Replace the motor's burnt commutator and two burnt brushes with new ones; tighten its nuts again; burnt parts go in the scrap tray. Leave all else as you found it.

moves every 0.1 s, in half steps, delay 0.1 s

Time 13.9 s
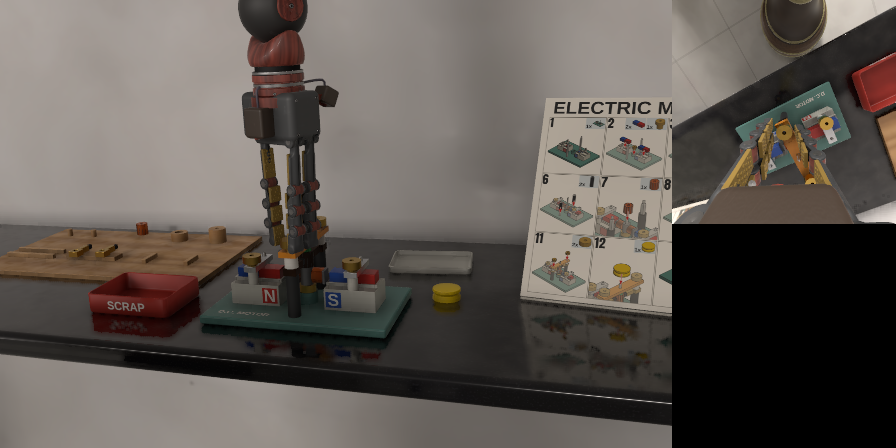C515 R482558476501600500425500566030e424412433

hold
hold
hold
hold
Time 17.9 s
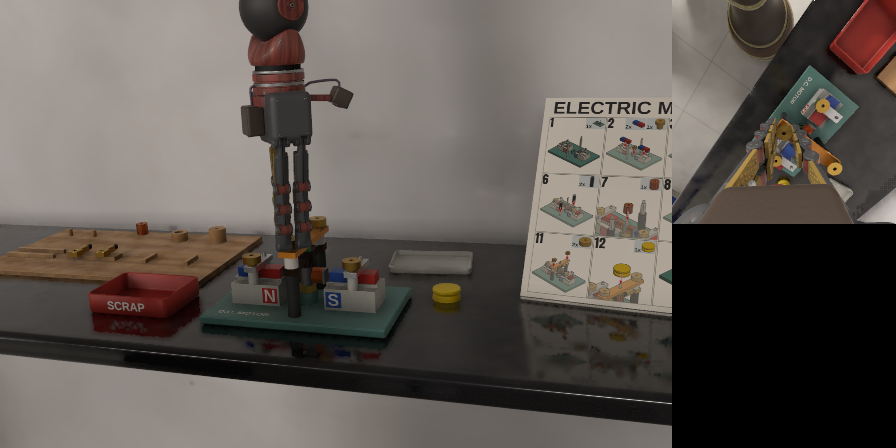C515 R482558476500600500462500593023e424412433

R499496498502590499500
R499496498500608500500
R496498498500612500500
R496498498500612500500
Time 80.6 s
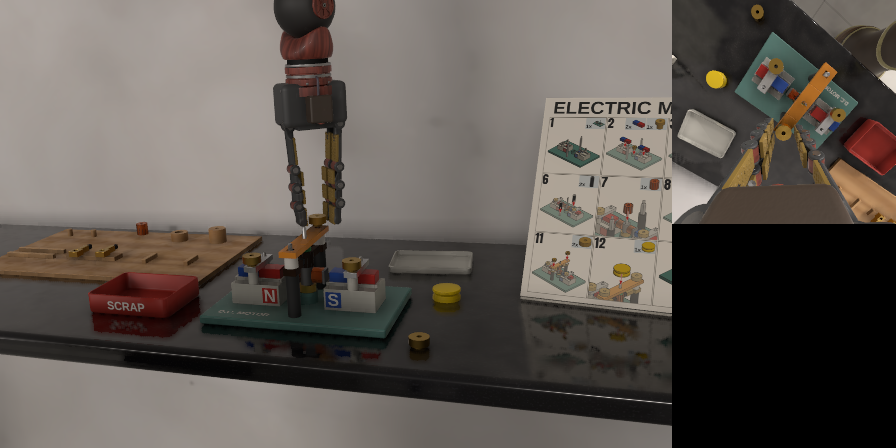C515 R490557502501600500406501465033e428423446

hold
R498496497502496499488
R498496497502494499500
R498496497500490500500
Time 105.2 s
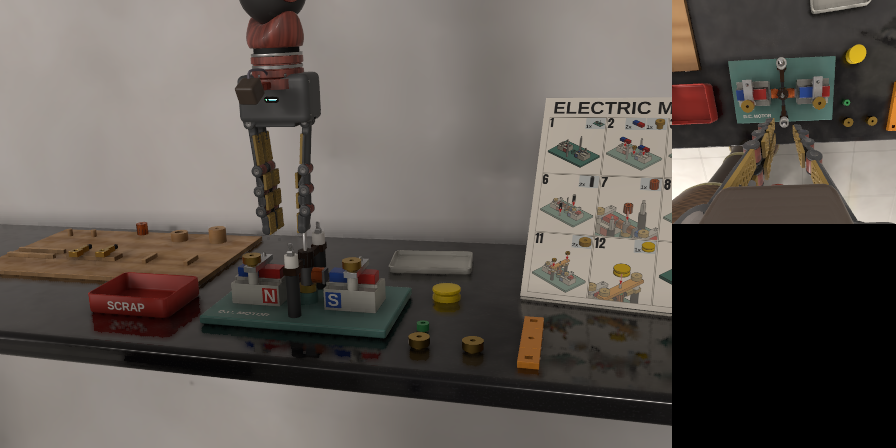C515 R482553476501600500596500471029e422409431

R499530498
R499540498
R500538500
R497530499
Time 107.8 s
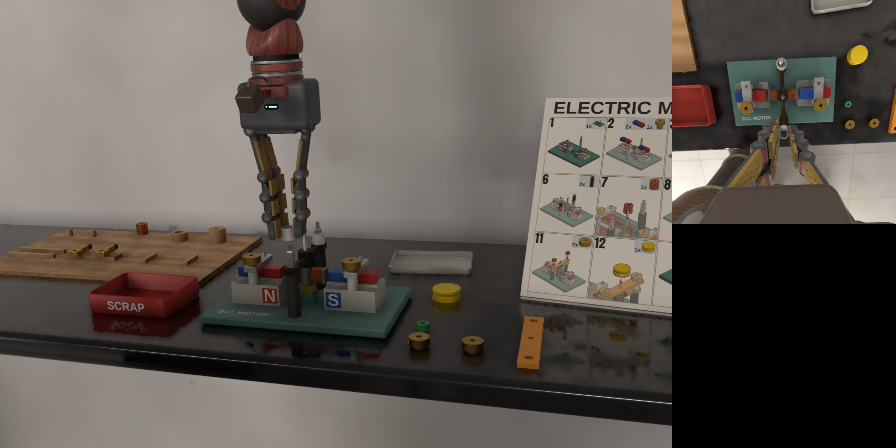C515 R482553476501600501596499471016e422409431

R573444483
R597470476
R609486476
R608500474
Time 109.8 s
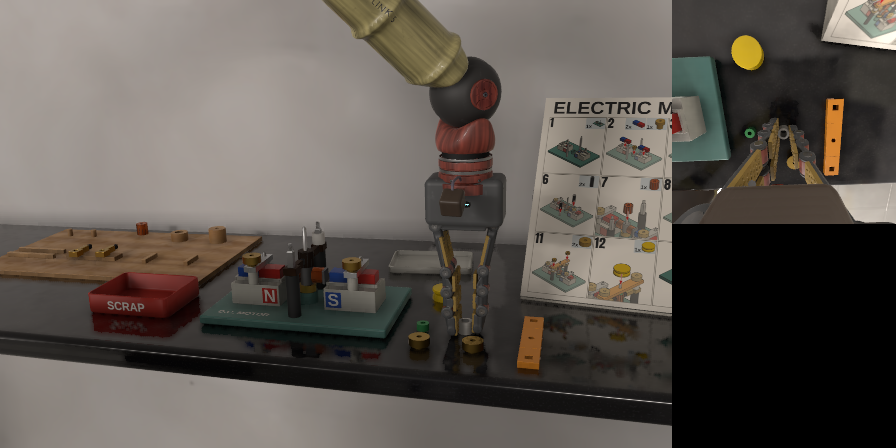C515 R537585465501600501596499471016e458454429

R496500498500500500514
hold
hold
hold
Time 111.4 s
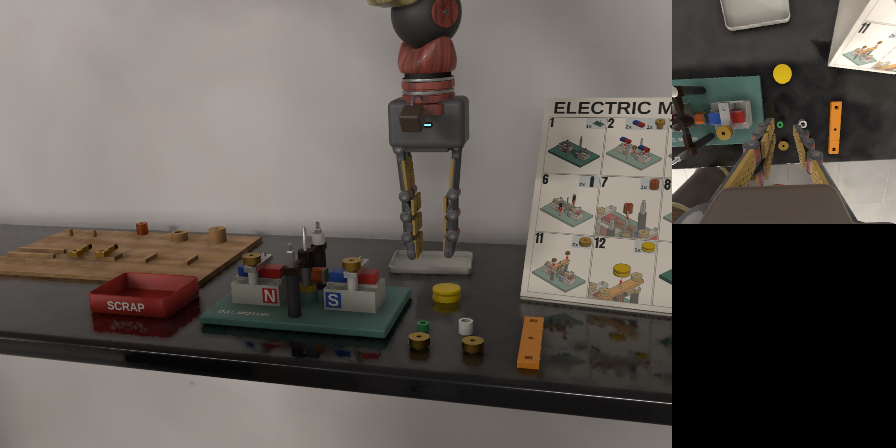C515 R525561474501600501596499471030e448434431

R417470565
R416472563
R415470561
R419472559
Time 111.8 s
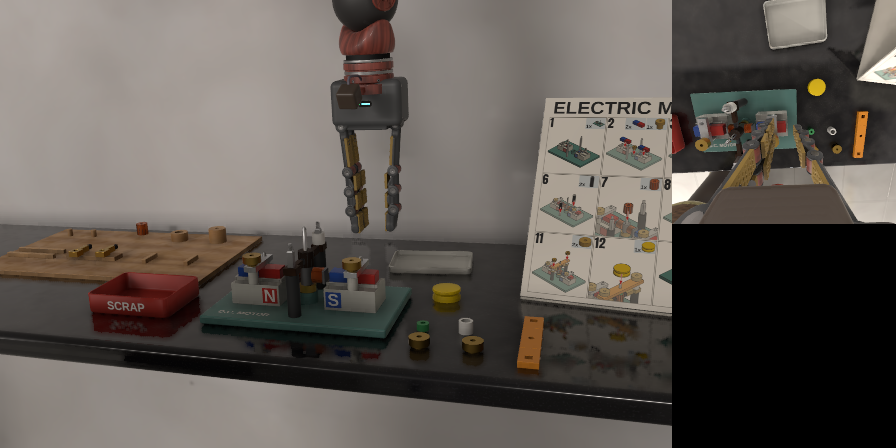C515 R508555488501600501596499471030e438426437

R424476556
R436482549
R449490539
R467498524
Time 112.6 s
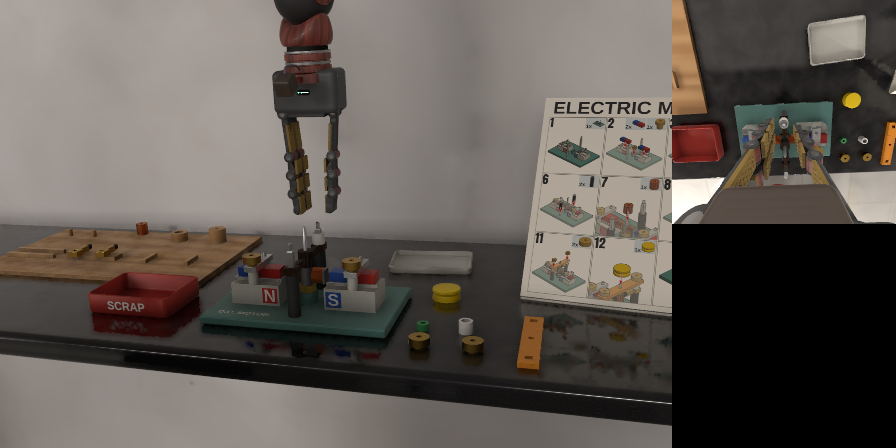C515 R490553502501600501596499471030e427421445

hold
hold
hold
R497512499
R499530498
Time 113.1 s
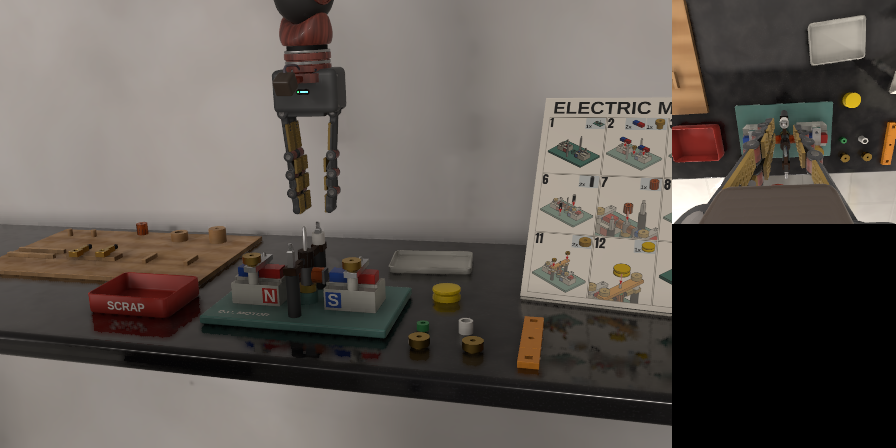C515 R490553503501600501596500471030e427420445

R498540497
R499538498
R496530498
R496522498
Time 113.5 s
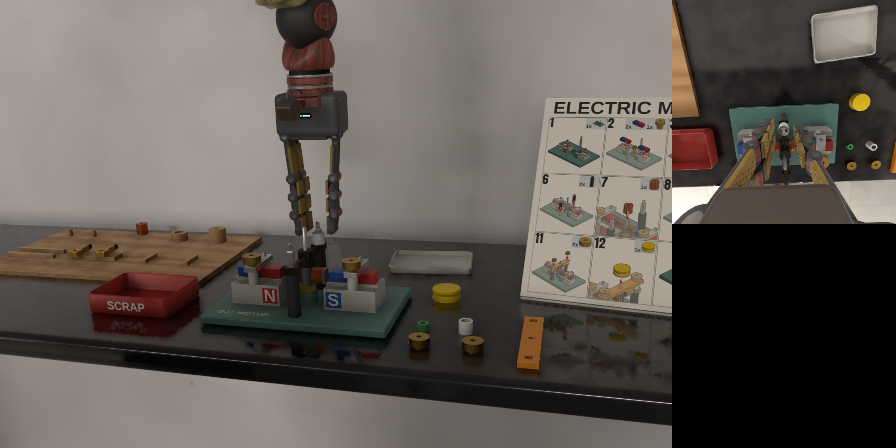C515 R490562503500600501596500471030e429425447

R496510498
hold
hold
hold
hold
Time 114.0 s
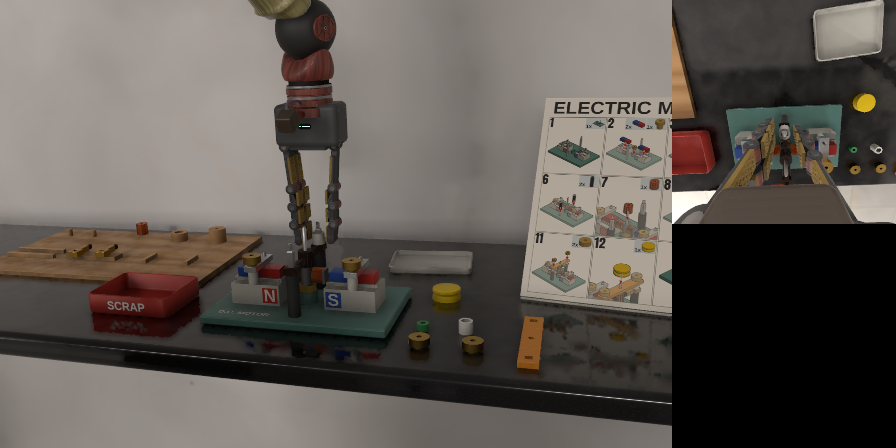C515 R490564503501600501596500471030e430427447

R499496498500500500483
hold
R498496497
hold
hold
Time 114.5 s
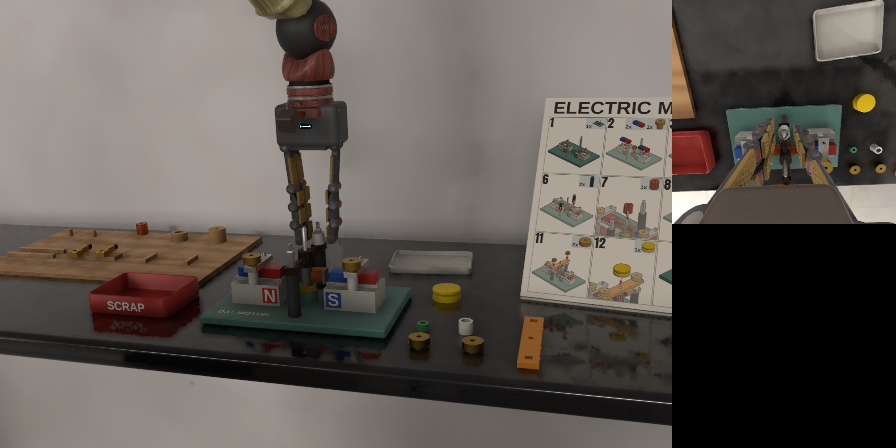C515 R490564503501600501596500471028e430427447

hold
hold
hold
R497486499500500500496
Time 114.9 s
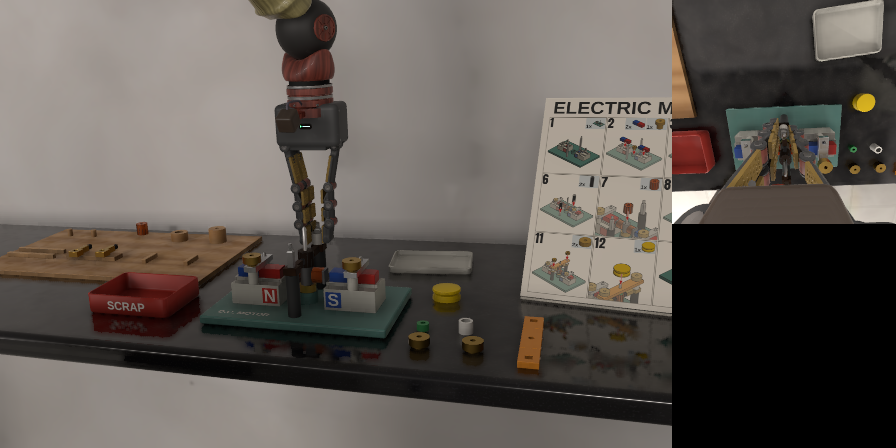C515 R490564502501600501596500471016e430427447

R497470499
R497454499
R496444498
R503432494
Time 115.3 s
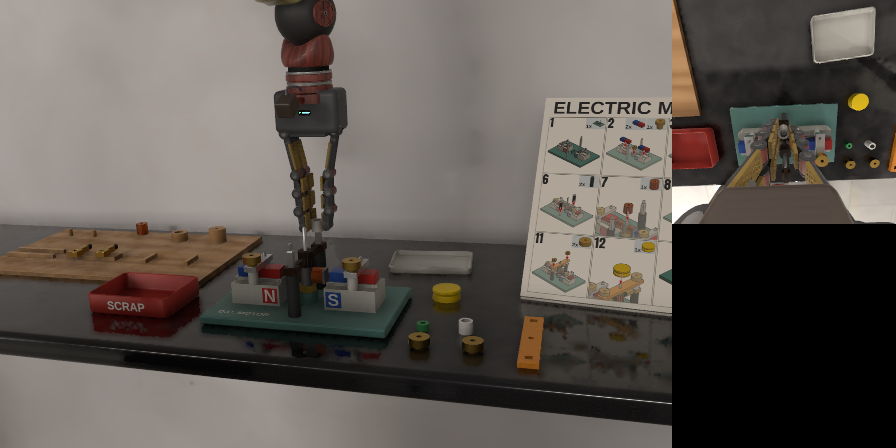C515 R490558503501600501596499471016e429424446

R514422487
R539424475
R566444459
R587470447
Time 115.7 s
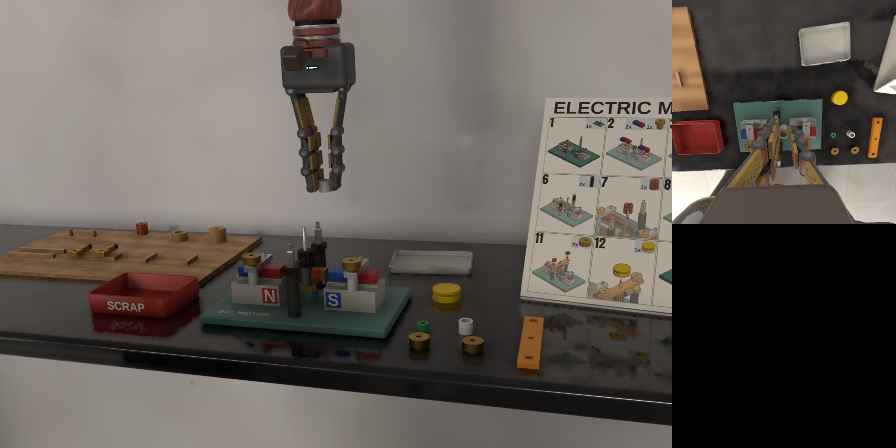C515 R495543499501600501596499471016e427417442

R597492443
R589518446
R577542453
R558566461
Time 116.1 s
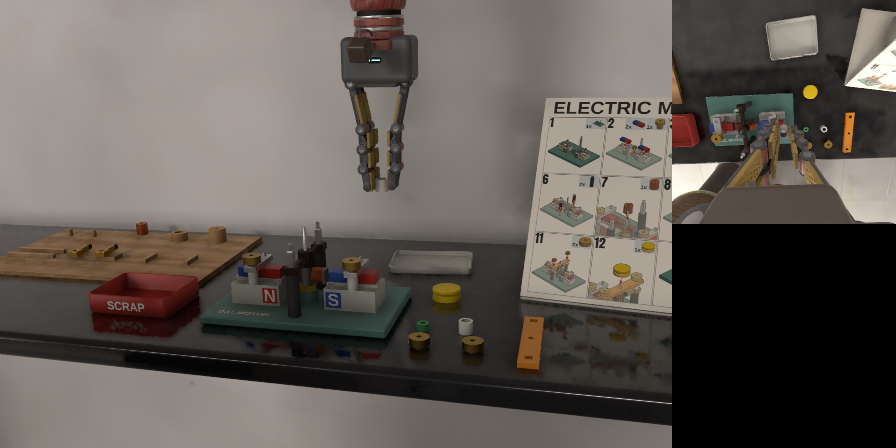C515 R515544488499600501596501471016e437422437

R541584471
R531594477
R527596482
R521592485
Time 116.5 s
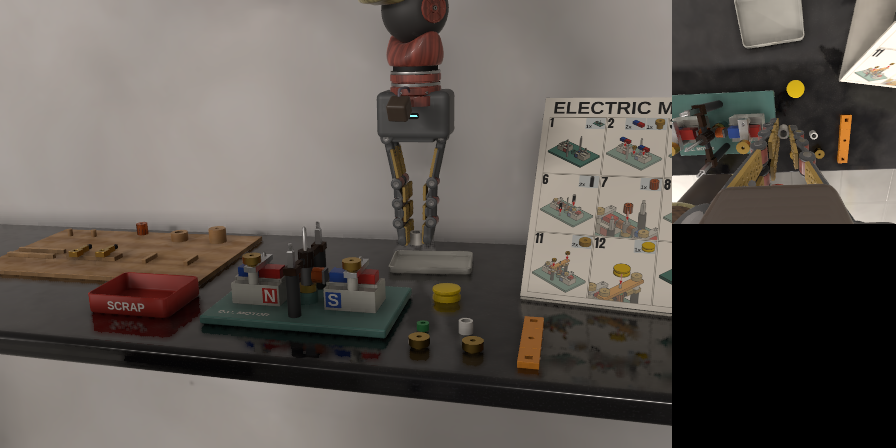C515 R525563482500600500596500471016e447436437

R512584488
R505570493
R498552497
R496536500
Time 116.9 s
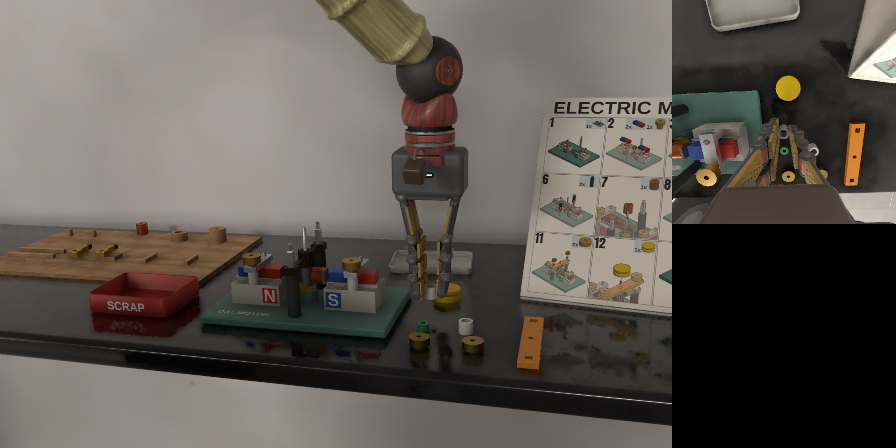C515 R528580481500600500596500471016e452449437

R496522500
R496512498
hold
hold
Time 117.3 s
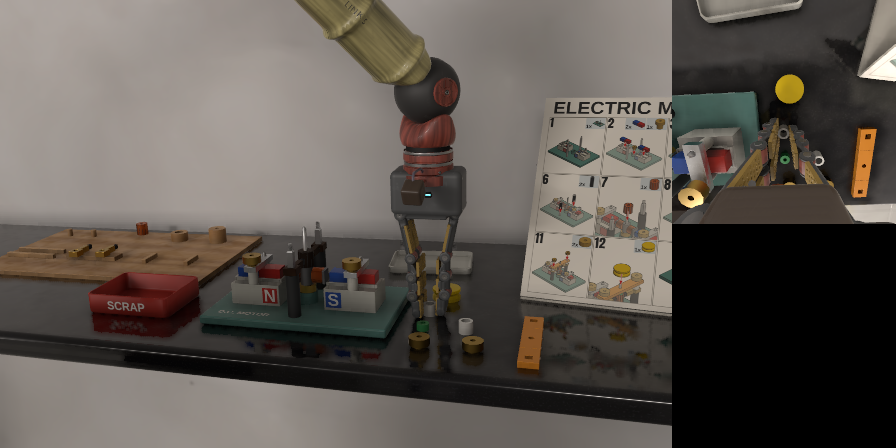C515 R528585481501600500596500471016e453453438

hold
R497498499500500500514
hold
hold
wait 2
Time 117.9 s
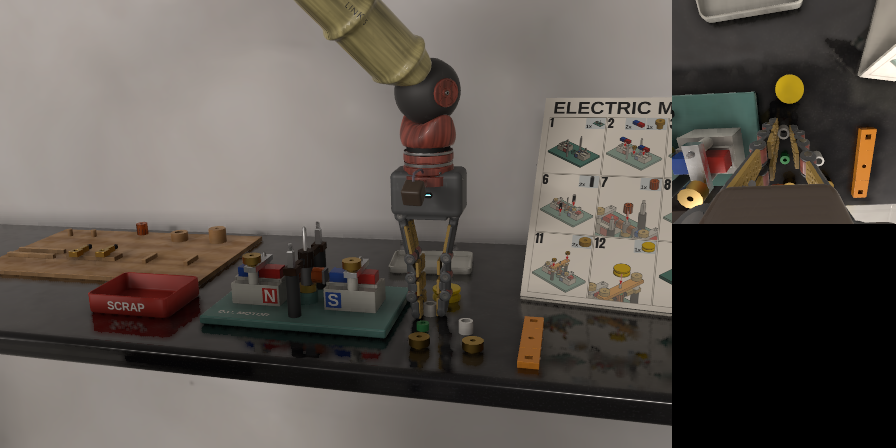C515 R528585481500600500596500471020e454453438

hold
hold
R498496497
R498484497
R498464497
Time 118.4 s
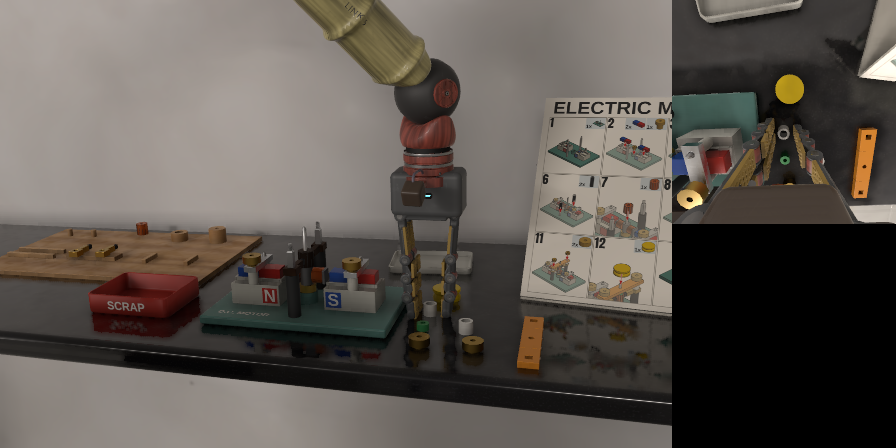C515 R528585481500600500596500471030e454453438

R496440500
R490426503
R478418510
R462418518
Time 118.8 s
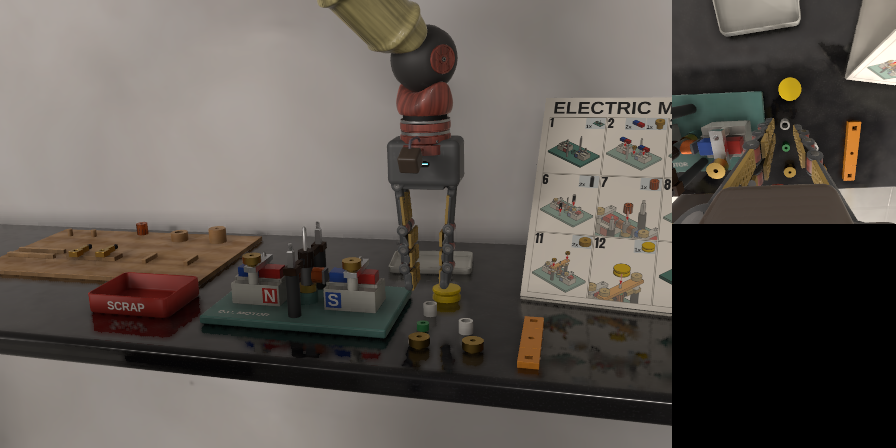C515 R527573481501600501596499471030e451445437

R443428529
R430442539
R420454545
R418460546
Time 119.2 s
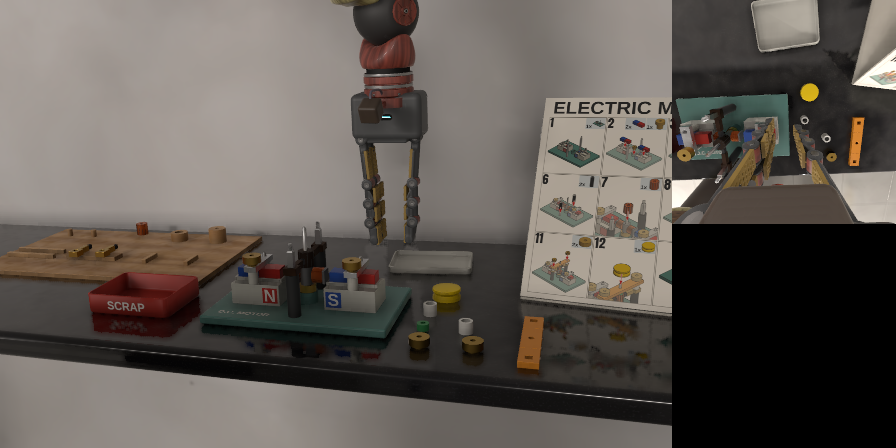C515 R514559489501600501596499471030e442432439

R417464544
R422468541
R431474536
R443482529
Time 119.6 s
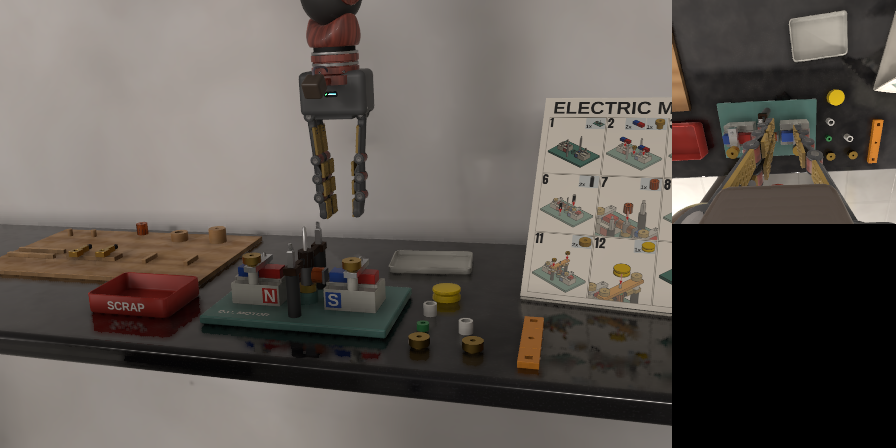C515 R497553498501600500596499471030e432423442

R458492520
R475500512
R487504505
hold
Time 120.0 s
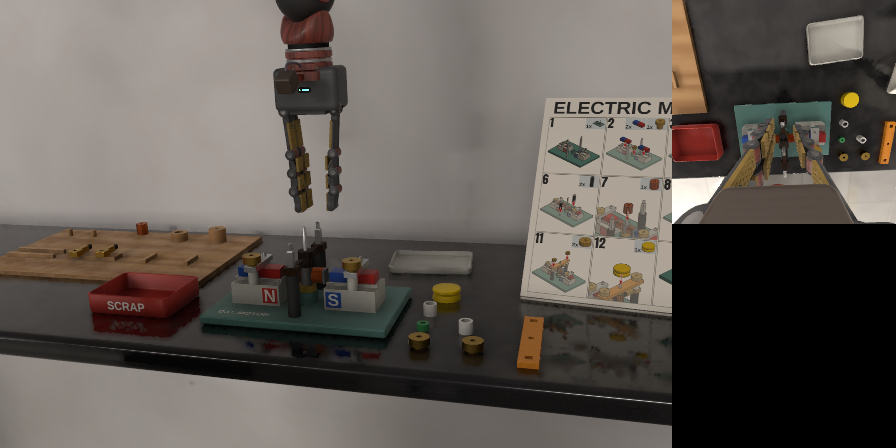C515 R490552502501600500596499471030e427420445

hold
hold
hold
hold
R498516497
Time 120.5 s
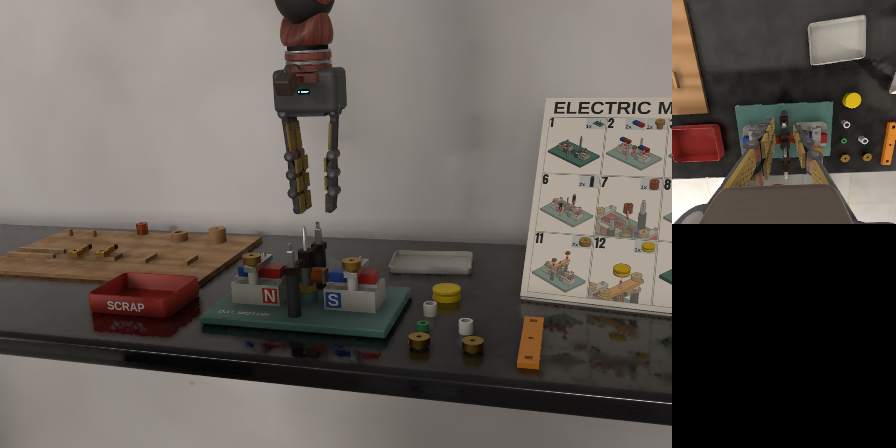C515 R490553503500600501596500471030e427421445

R498536497
R496550498
R497550499
R496542498
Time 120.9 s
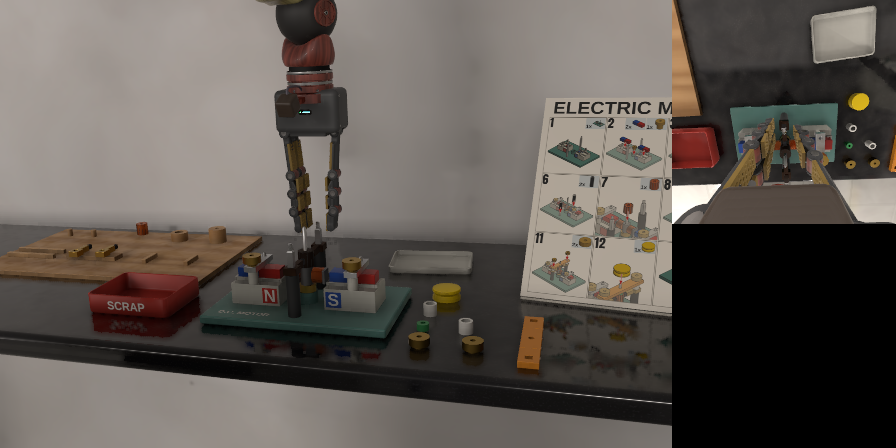C515 R490561503500600500596500471030e429425447

R498528497
R498512497
hold
hold
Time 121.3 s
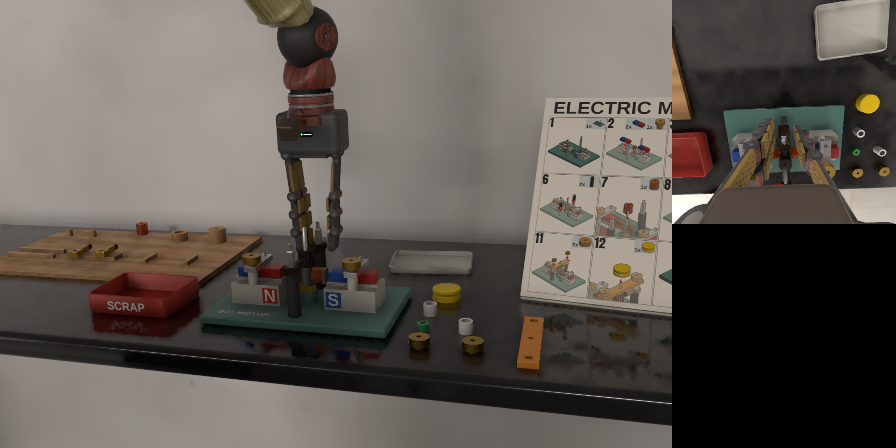C515 R490567502500600500596500471030e431429448

hold
R497496499500500500483
hold
hold
R498496497
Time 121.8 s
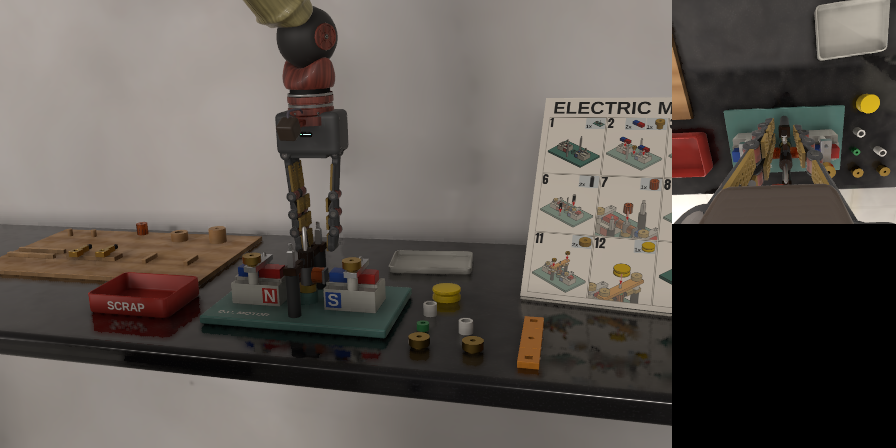C515 R490567503500600500596500471029e431429448

hold
hold
hold
R496496498500500500494
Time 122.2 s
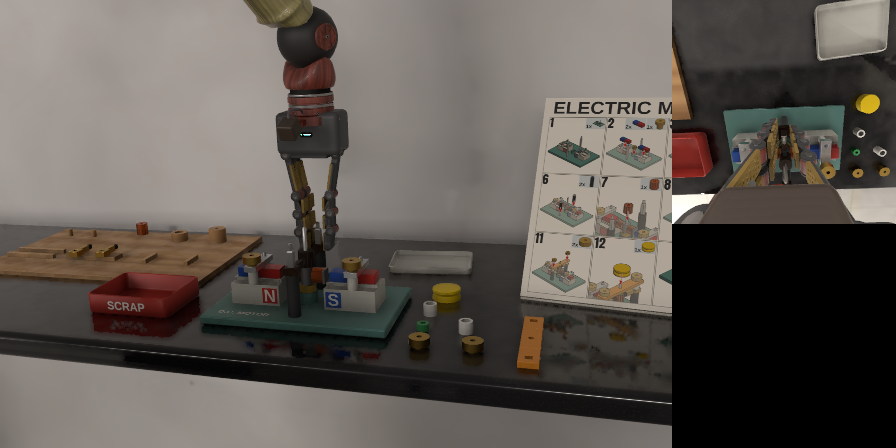C515 R490567503500600501596500471018e431429448

R496494498
R498482497
R498468497
R498454497
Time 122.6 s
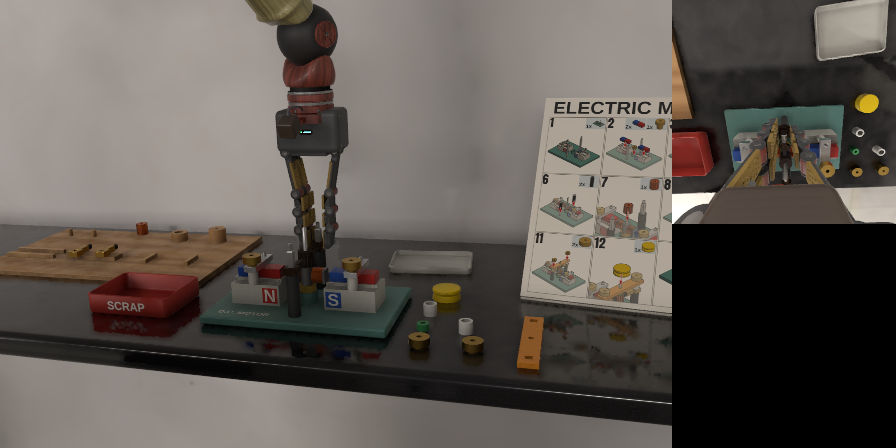C515 R490565503500600500596500471018e430428448

R498448497
R498446497
R492446498
R463458501
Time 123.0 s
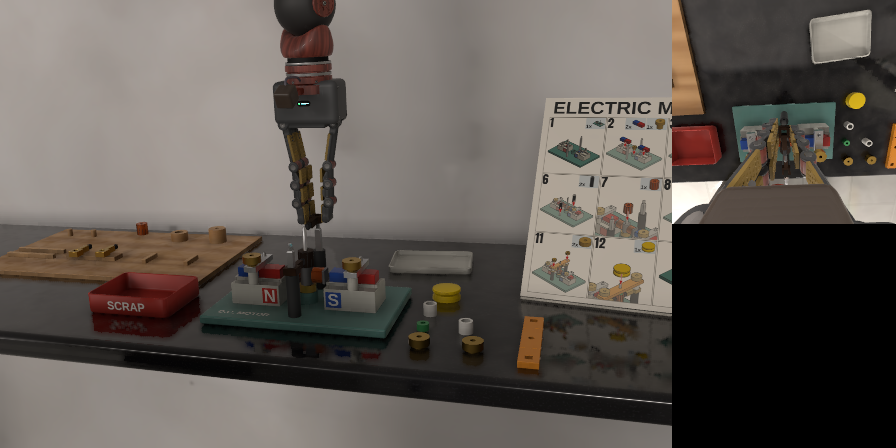C515 R490555502500600501596500471017e428423446

R428474503
R400494503499500498500
R388506503
R385518502
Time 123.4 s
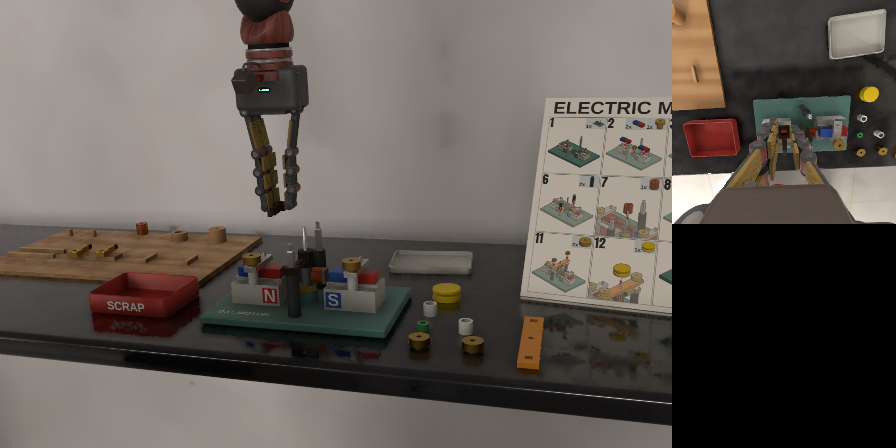C515 R474552503502600501596499471017e419415444

R393528503
R399540501
R402544502
R402546502
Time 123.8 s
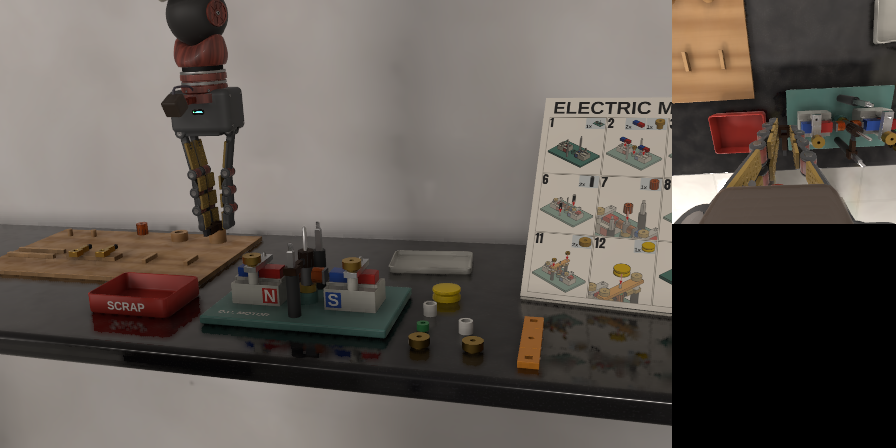C515 R451559504502600500596499471017e410412447

R406546502
R421548500
R443544498
R468536498
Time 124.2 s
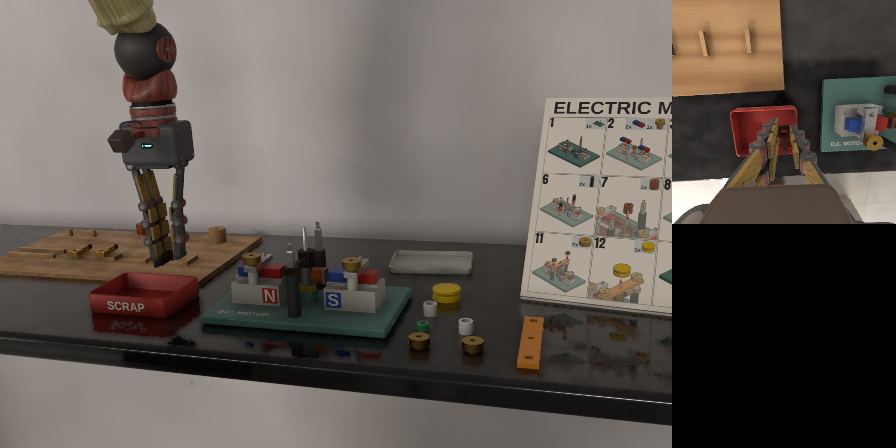C515 R433570505501600500596499471017e403415452

R487524498
R496510498
hold
R496496498
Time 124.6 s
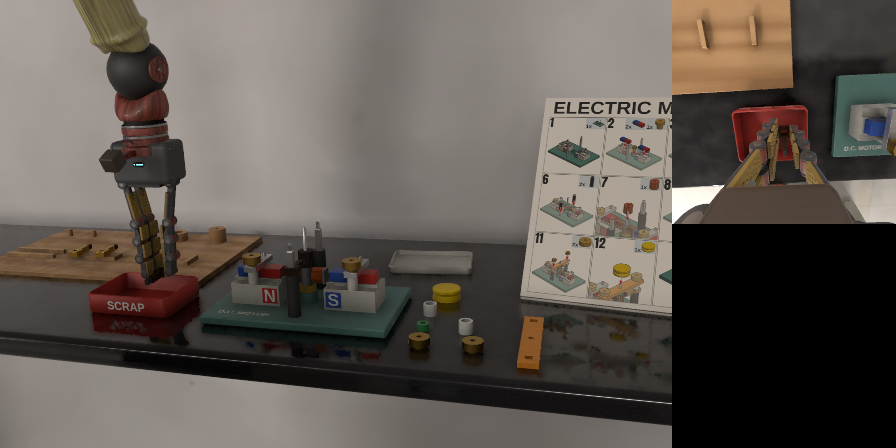C515 R431575505501600500596499471017e402418455

hold
hold
hold
R500510500
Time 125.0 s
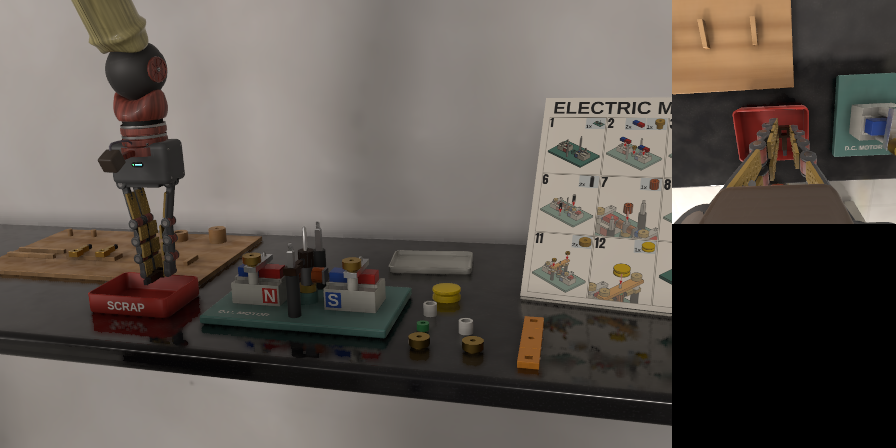C515 R431575505501600500596499471017e402418455

R503522501
R500532500
R500530500
R496524498
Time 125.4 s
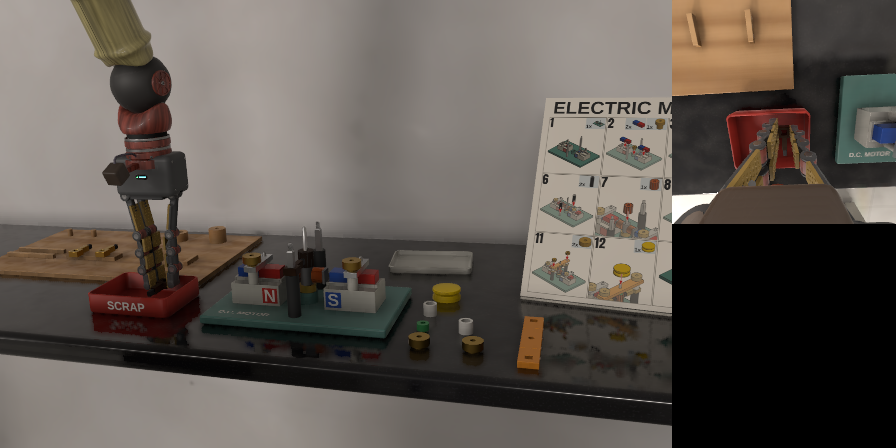C515 R431581505501600500596499471017e404422457

R497516495
hold
R499498498
hold
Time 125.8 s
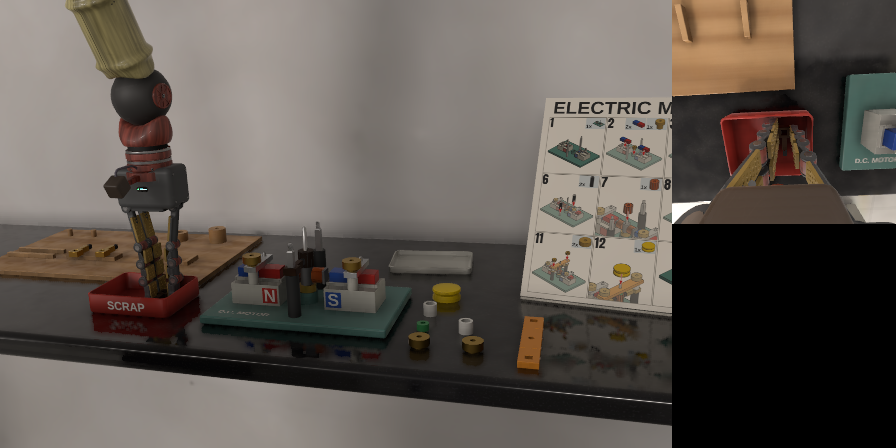C515 R431584505501600500596499471017e405424458

hold
R497498499500500500514
R497498499500500500510
hold
R498498497
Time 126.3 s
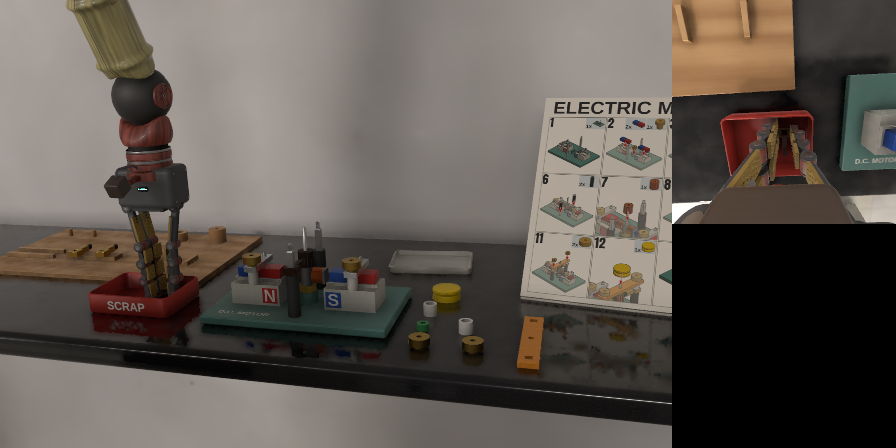C515 R431584505501600500596499471017e405425459

hold
hold
hold
hold
R499488498
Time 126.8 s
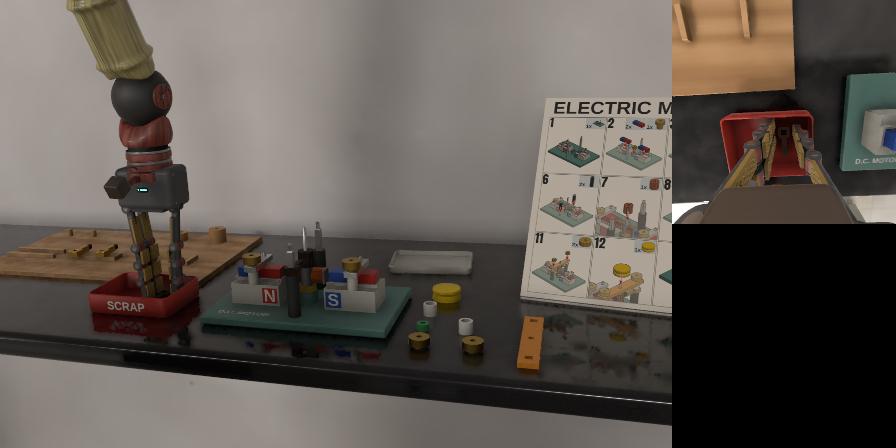C515 R431584505501600500596499471028e405425459

R499478498
R499464498
R496456498
R501444497
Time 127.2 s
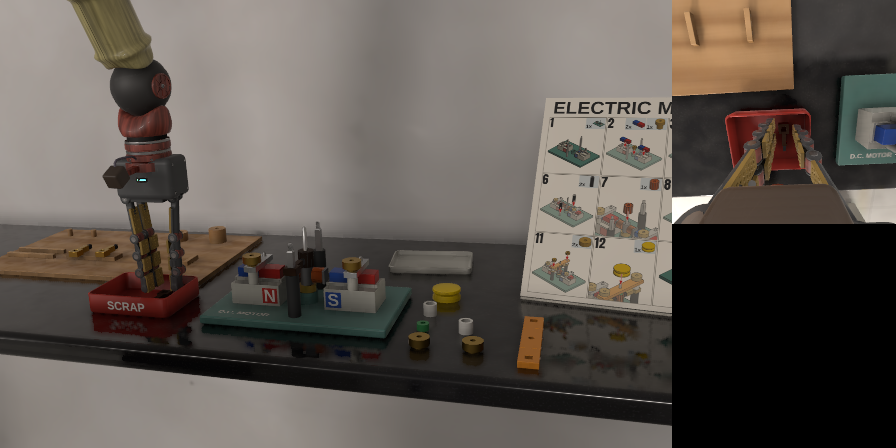C515 R431580505501600501596499471028e404422457

R506428494
R520420486
R540422474
R561436462
